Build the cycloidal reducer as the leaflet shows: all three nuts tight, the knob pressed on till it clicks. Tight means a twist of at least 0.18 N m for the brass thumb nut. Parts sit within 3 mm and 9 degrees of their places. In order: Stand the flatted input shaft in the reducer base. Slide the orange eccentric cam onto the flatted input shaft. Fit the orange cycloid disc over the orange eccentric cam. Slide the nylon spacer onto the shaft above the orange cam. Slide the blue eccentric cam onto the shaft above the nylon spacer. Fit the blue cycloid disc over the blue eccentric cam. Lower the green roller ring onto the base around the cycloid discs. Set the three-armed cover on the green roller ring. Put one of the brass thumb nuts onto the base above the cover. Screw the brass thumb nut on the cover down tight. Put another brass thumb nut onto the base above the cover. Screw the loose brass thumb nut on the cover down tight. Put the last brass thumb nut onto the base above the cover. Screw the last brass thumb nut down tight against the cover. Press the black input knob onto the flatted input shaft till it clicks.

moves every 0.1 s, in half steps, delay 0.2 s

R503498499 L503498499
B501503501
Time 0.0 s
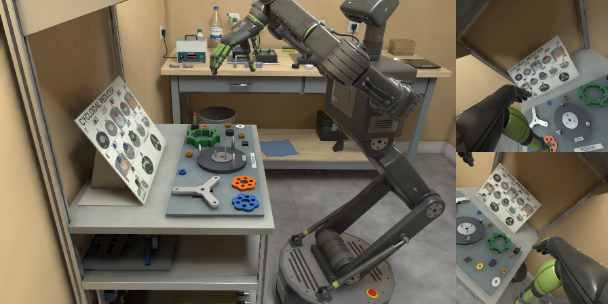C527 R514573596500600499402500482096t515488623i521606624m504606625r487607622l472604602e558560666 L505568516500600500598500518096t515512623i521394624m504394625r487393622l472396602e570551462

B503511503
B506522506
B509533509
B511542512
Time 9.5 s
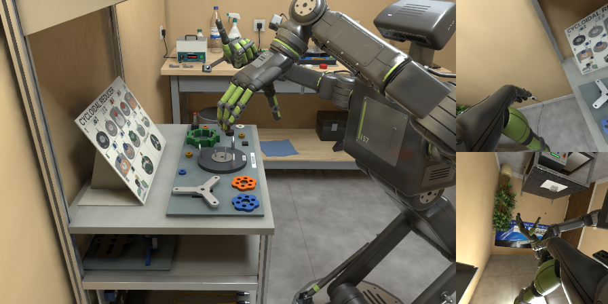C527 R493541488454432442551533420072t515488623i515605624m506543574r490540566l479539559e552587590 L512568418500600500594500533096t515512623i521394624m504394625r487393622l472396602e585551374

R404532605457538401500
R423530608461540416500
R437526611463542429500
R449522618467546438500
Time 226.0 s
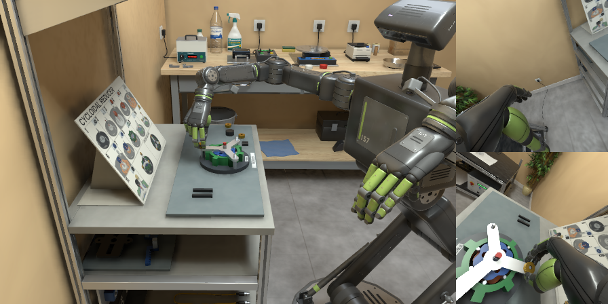C527 R479633522500600500467501406016t513530624i526560625m507562626r490542556l478542551e547589586 L569590377500600501594500534096t515512623i521394624m504394625r487393622l472396602e646579344

R504496500500516500500
R504496500502516501500t510538482i494481492
R502496501502516501500
R502496501500516500500
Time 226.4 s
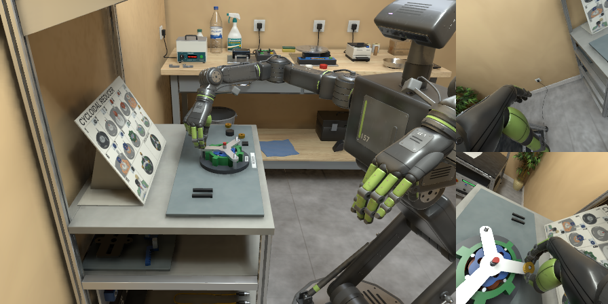C527 R479633522500600500455500411016t512530624i526560625m511563626r490543556l478542551e549588588 L569590377500600501594500534096t515512623i521394624m504394625r487393622l472396602e646579344

R502498501500516500500t513538482m494479489
R502498501500516500500
R502496501500512500500t515538481m494478489
R502496501500508500500
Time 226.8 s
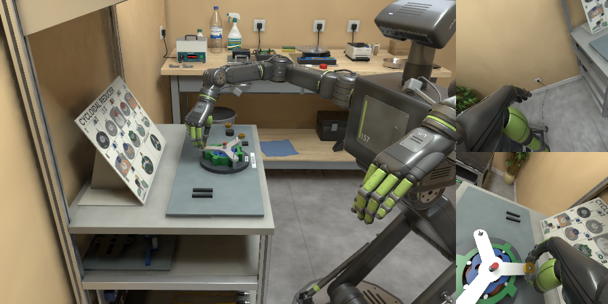C527 R479633522500600500445500416016t511530624i524560625m511563626r490543556l478542551e550588589 L569590377500600501594500534096t515512623i521394624m504394625r487393622l472396602e646579344

R500496500502506501500
R502498501500500500500t517539481m494477488
hold
hold
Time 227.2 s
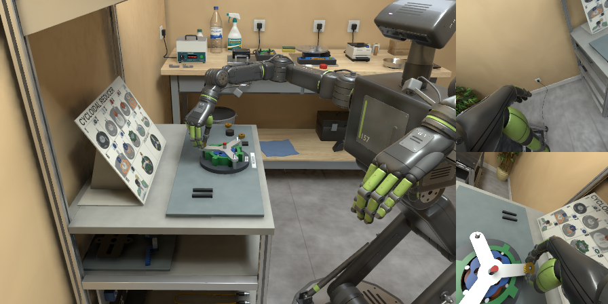C527 R479633522500600500441500419016t511530624i524560625m511563626r490543556l478542551e550588589 L569590377500600500594500534096t515512623i521394624m504394625r487393622l472396602e646579344

Rt517539481m500481491
Rm501484492
hold
hold
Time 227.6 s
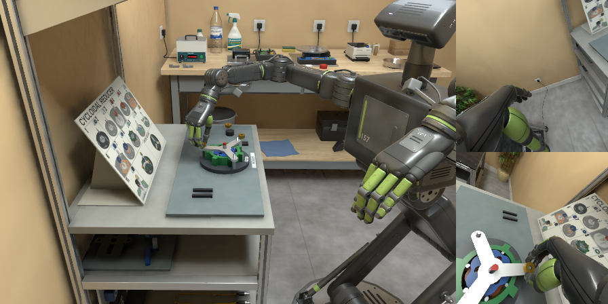C527 R479633523501600500442500418015t513530624i524561625m505560625r490543556l478542551e550588589 L569590377500600500594500534096t515512623i521394624m504394625r487393622l472396602e646579344

hold
Rt515538481
Rt508519494i498491497m501492497
Rt499500500i500501500m500501500
Rt500498500i500503500m500502500
Rt501496500i500505500m499503500
Rt502491500i500511500m500511500r500499502l500498502
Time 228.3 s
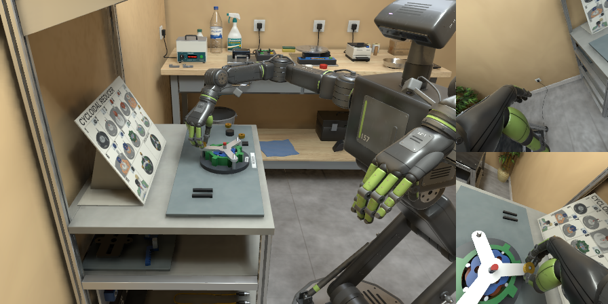C527 R479633522501600500442500418019t512528624i525562626m505562626r490543556l478542551e550588589 L569590377500600500594500534096t515512623i521394624m504394625r487393622l472396602e646579344

Rt503478499i500521500m501523500r500497504l500499503
Rt501483500i499517500m501518500r500498506l501498506
Rt501491500m501510500l500500504
Rt500499500l500500502
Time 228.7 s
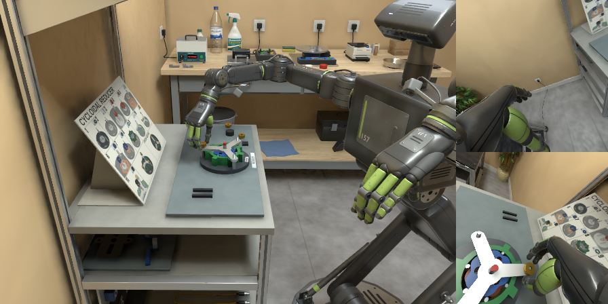C527 R479633522501600500442500419052t515513624i524579626m505580626r490541559l478541553e550588589 L569590377500600501594500534096t515512623i521394624m504394625r487393622l472396602e646579344

Rt500501500m501500500r500500502l500500502
Rr500500502
Rr500500502
Rr500500502l500500501
hold
Rt500502500i500499500m500498500l501499502
R503492499t500505500i500496500m500495500l501499501
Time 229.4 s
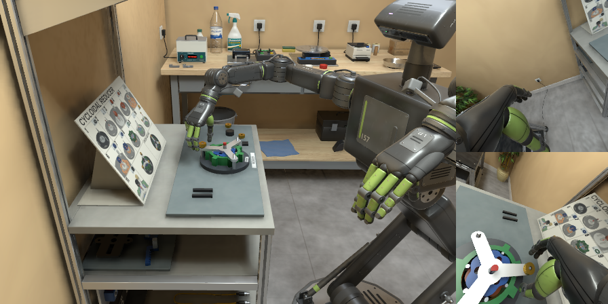C527 R479633522501600500442500419060t515509624i523584626m506584626r490540565l478540558e550588589 L569590377500600501594500534096t515512623i521394624m504394625r487393622l472396602e646579344

R503484499t500505500m500495500
R506476505t500505500i500495500m500495500
R515472519t500504500i500495500m500495500
R528476537500498500500t500504500i500495500
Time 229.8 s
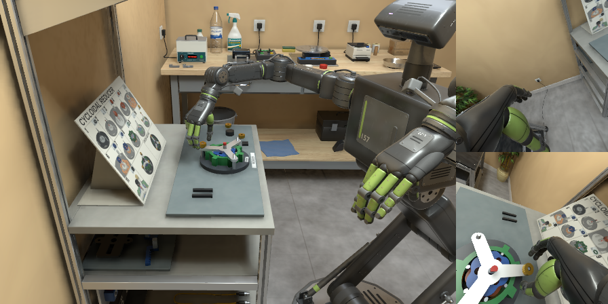C527 R479630523500600500442500419050t515514624i523580626m506579626r490540566l479539559e551587589 L569590377500600501594500534096t515512623i521394624m504394625r487393622l472396602e646579344

R544486555500496500500t500504499m500497499
R556500570500496500500t501515498i500493499m500493498r500500498l500500498
R564514581500496500500t500501500i500500499m500501500r500500501l500500501
R566524585500494500500i500502500m500502501r500500501l500500501
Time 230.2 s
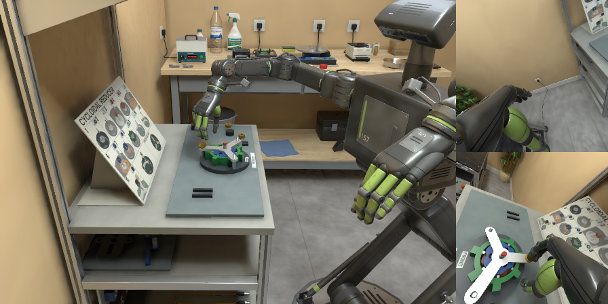C527 R488628534500600500443500418037t515522624i523574625m506573625r490540565l479539559e562588596 L569590377500600501594500534096t515512623i521394624m504394625r487393622l472396602e646579344

R566528585
R565528584501496498500m500501500
R565530582499494497500e584508517 Le500500500
R558530574t500499500e574512510
